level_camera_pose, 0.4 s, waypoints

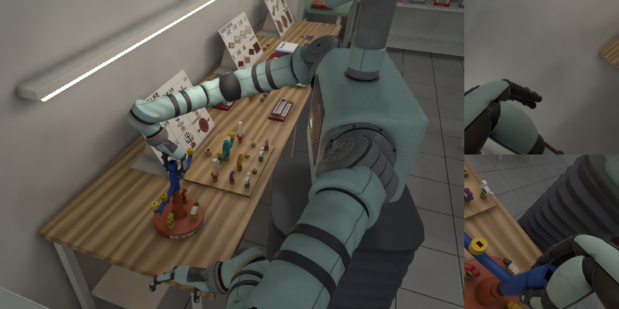R -175 701 859, -16 99 4, 95 16 -27, 22, tips 13 19 104, 19 55 106, 3 53 105. L -120 719 459, -42 91 5, 90 42 -10, 81, tips 13 10 103, 18 -89 104, 3 -90 105. Base. Camera 925, 0 60 80, 100 0 0
R456675465484599504595516473022t500500500i500500500m500500500 L470680365458591505590542490081t500500500i500500500m500500500 B500500500

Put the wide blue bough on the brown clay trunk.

R456676465484599504595516473007t502519495i498485495m500494497
